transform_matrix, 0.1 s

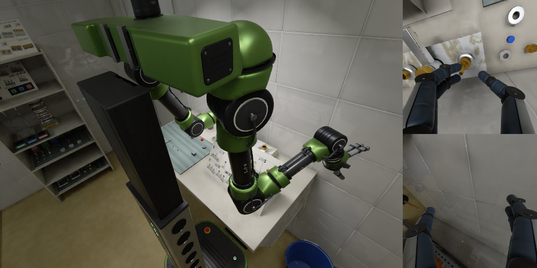R 539 -436 294, 78 -37 -50, 51 -9 86, 126, tips 0 -75 146, 12 74 147, -12 74 147. L 601 216 156, -1 -9 -100, 35 93 -9, 31, tips 0 24 145, 12 -23 147, -12 -24 146. Base. Camera -224 -472 939, 48 63 -61, 73 -67 -12
right matrix: 0.361 0.510 0.781 0.539 0.925 -0.089 -0.369 -0.436 -0.119 0.856 -0.503 0.294; gripper: 0.126; thumb: 0.000 -0.075 0.146; index: 0.012 0.074 0.147; middle: -0.012 0.074 0.147
left matrix: -0.938 0.346 -0.013 0.601 0.346 0.934 -0.090 0.216 -0.019 -0.089 -0.996 0.156; gripper: 0.031; thumb: 0.000 0.024 0.145; index: 0.012 -0.023 0.147; middle: -0.012 -0.024 0.146
base: 0.000 0.000 0.000

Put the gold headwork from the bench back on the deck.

right matrix: 0.361 0.510 0.781 0.539 0.925 -0.088 -0.369 -0.436 -0.119 0.856 -0.504 0.294
left matrix: -0.930 0.368 -0.026 0.608 0.369 0.926 -0.084 0.278 -0.007 -0.088 -0.996 0.159; index: 0.012 -0.024 0.146
